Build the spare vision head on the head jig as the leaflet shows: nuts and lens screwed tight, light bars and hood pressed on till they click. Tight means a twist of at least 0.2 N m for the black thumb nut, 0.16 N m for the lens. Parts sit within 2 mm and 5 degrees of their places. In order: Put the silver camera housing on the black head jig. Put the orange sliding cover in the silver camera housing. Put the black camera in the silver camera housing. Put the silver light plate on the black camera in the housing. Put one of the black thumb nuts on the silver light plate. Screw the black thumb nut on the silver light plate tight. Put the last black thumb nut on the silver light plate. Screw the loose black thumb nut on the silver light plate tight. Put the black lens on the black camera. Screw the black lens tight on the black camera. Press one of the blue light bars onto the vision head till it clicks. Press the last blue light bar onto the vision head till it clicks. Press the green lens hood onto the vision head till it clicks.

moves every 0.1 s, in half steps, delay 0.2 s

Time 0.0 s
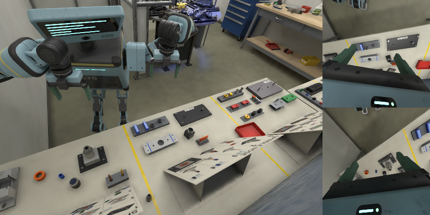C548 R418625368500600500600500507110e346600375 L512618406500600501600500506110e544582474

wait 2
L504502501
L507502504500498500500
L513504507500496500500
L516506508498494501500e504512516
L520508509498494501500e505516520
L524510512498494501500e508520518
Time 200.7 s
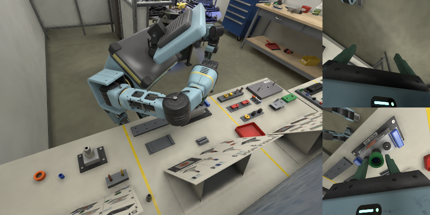C548 R565655405500600495600500506050e522606342 L596648501500600500554500584110e563627562

R479438468502500500500
R464444446
R454454429502500500500e445480439
R451464426502500500500e432472435
R449472423504500501500e425472438
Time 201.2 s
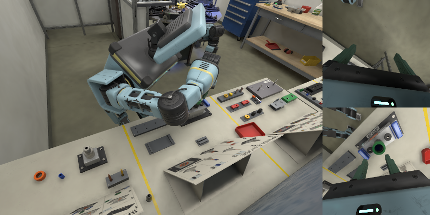C548 R561643398500600496600500506050e517601337 L596649501500600500554500584110e563627562

R449478423e423486437
R450490428502500500500
R456502437502500500500
R472518456
R485524476
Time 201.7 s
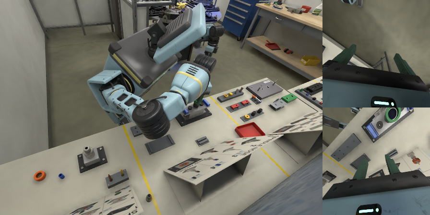C548 R547636378501600499600500506050e498597320 L596648501500600500554500584110e563627562

R494518492
R499506498
hold
hold
hold
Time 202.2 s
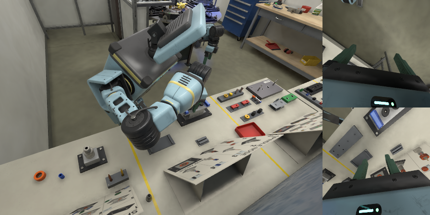C548 R543639371500600500600500506050e492601315 L596649501500600500554500584110e563627562

hold
hold
hold
hold
hold
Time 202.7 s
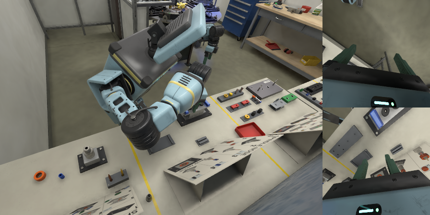C548 R543639371500600500600500506050e492601315 L596649501500600500554500584110e563627562

hold
hold
hold
hold
hold
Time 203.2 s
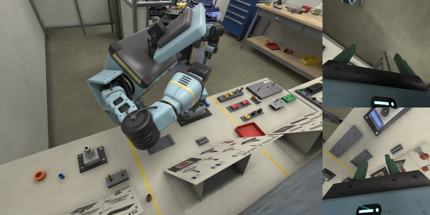C548 R543639371500600500600500506050e492601315 L596648501500600500554500584110e563627562

done
